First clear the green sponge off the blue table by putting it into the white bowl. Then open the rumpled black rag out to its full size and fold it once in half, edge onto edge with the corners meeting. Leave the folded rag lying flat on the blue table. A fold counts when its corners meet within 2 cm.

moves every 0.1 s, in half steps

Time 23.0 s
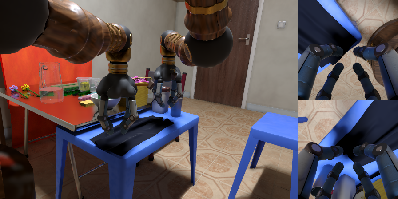C514 R524561474502600501420500560039t500471679i529500679m500530679r471500679e534493369 L478564404499600499583500445039t500529679i529500679m500471679r471500679e460489301

R530550512 L538534505502512496500
R515546505500500500500 L520532501
R506536501 L507528499501502498500
R503524499 L503520499
R499512497 L499510497
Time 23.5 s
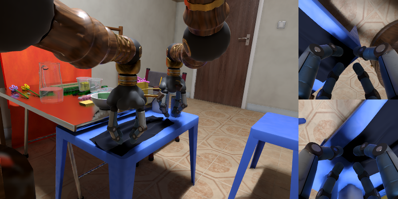C514 R529572476500600499420500560039t500471679i529500679m500530679r471500679e533491372 L484573405500600499580500440039t500529679i529500679m500471679r471500679e459489304

hold
hold
R498498499
hold
L498500499
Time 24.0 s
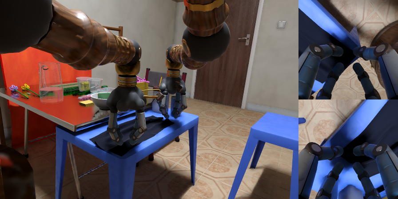C514 R529573476500600500420500560039t500471679i529500679m500530679r471500679e533491372 L484573405500600500580500440039t500529679i529500679m500471679r471500679e459489304

R499502497 L497504501
R499506497 L497508501
R499508497 L498508499
R501508498 L496508498
R501508498 L496510500
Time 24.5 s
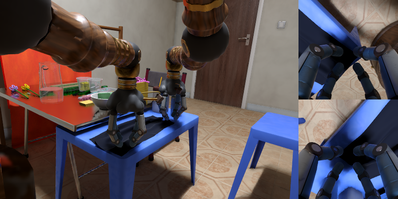C514 R529575476500600500420500560039t500471679i529500679m500530679r471500679e532492372 L484575405500600500580500440039t500529679i529500679m500471679r471500679e459489305

R498508499 L496510500502500501500
R498508499 L498508499
R501508498 L498508499
R501508498 L498510499
R499508497 L499510497
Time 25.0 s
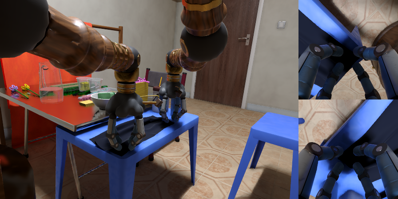C514 R529579476500600500420500560039t500471679i529500679m500530679r471500679e532491372 L483579405500600500580500440039t500529679i529500679m500471679r471500679e457490305

R499508497 L499508497
R499508497 L498508499
R498508499 L498510499
R498508499 L500510500
R498508499 L501508498
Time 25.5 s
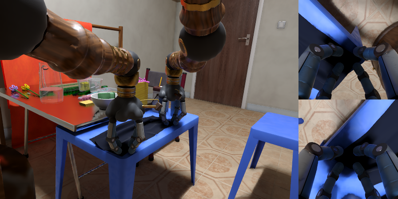C514 R529582476500600500420500560039t500471679i529500679m500530679r471500679e531491373 L483582405500600500580500440039t500529679i529500679m500471679r471500679e457491306

R499508497 L499508497
R499508497 L498510499
R499498497 L498498499
hold
R499498497500500500500
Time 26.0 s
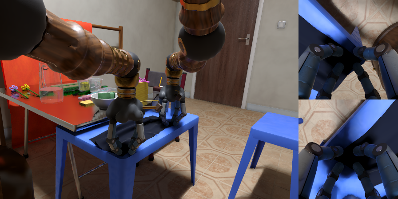C514 R529582476500600500420500560038t500471679i529500679m500529679r471500679e531491373 L483582405500600500580500440039t500529679i529500679m500471679r471500679e456491306

R499498497
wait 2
R499500497 L498502499r499500500
R499502497 L498504499
hold
Ri501500501
hold
Ri502500501 Lr499500501
Rt500503500i498500500m500498500r502500500 Lt500497500i498500500m500502500r501500500
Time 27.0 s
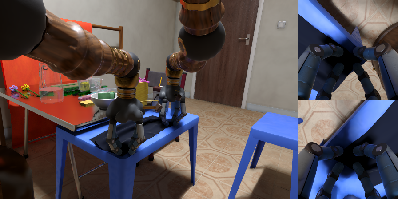C514 R529582476500600500420500560038t500471679i529500679m500529679r471500679e531491373 L483582405500600501580500440038t500529679i529500679m500471679r471500678e456491306

Rt500505500i496500500m500496500r504500500 Lt500495500i496500500m500505500r504500500
Rt500505500i496500500m500496500r504500500 Lt500495500i496500500
R499502497t500505500i496500500m500496500r504500500 Lt500495500i496500500m500504500r504500500
Rt500505500i496500500m500496500r504500500 Lt500495500i496500500m500504500r504500500
R499504497t500505500i496500500m500496500r504500500 Lt500495500i496500500m500504500r504500500
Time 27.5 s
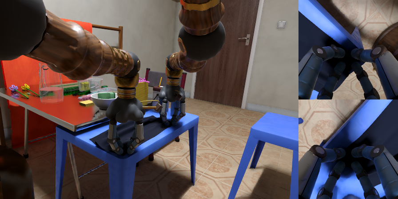C514 R529582476500600500420500560025t500479679i523500678m500523678r477500678e531491373 L483582405500600500580500440025t500522679i523500678m500477678r476500678e456491306

Rt500505500i496500500m500496500r504500500 Lt500495500i496500500m500504500r504500500
R499502497t500505500i496500500m500496500r504500500 Lt500495500i496500500m500504500r504500500
Rt500505500i496500500m500496500r504500500 Lt500495500i496500500m500504500r504500500
Rt500505500i496500500m500496500r504500500 L497504496t500496500i496500500m500504500r504500500
Rt500505500i496500501m500496501r504500501 Lt500495500i496500500m500504500r504500500
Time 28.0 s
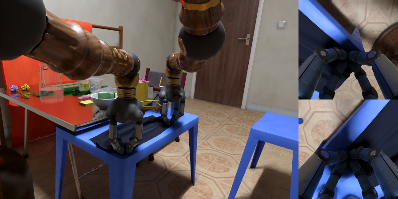C514 R529582476500600500420500560011t500487679i517500678m500517678r483500678e531491373 L483582405500600501580500440010t500514679i517500678m500484678r483500678e456491306

R499504497t500505500i496500501m500496501r504500501 Lt500495500i496500500m500504500r504500500
R499504497t500505500i496500500m500496500r505500500 L498504499t500495500i496500500m500504500r504500500
Rt500505500i495500500m500495500r505500500 Lt500495499i495500500m500504500r504500500
R499504497t500507500i494500500m500494500r506500500 Lt500497499i500501500m500505500r505500500
Rt500508499i493500499m500493499r501500499 L496506498t500499499m500506500r505500500
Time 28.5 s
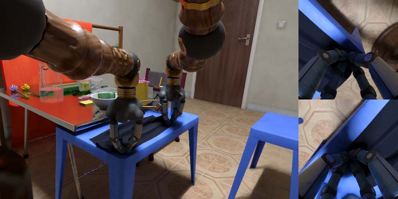C514 R529582476500600500420500560002t500491681i513500680m500513680r487500680e531491373 L484582405500600501580500440003t500510680i515499680m499488680r486500679e456491306

Rt500510497i490500495m500490495r509500495 Lm501507499r506500499
R499506497t500518490i478501486m500478486r523500487 Lm500501499r507500500
Rt500525484i467501477m501467477r533499479 L499504497r508499501
R499504497t500527481i464500474m501464474r535498475 Lr508499500
Rt500527482 L498506499t500493496i492499496m498509495r511500494
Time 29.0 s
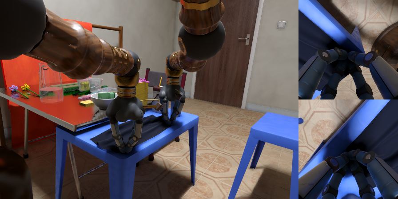C514 R529582476500600500420500560000t500494681i512500680m499512680r490502680e531491373 L483581405500600500580501440005t500512681i516501680m502488680r492500683e456491306

Lt500484491i481499489m498522487r521500484
L498504499t500477485i472500481m498532478r531500474
Lt500476484i471500479m498534476r534501472
L498502499
R499506497 Lr534501474
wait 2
